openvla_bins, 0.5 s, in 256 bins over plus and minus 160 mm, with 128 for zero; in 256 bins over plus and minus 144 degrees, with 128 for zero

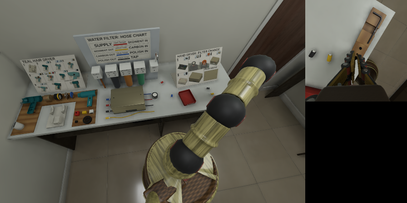R 617 -41 1085, -1 52 86, 61 68 -41, 6. Head -32 59. Camera 988, 0 -51 -86

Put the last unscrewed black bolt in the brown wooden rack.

131 138 144 128 128 129 0 128 128
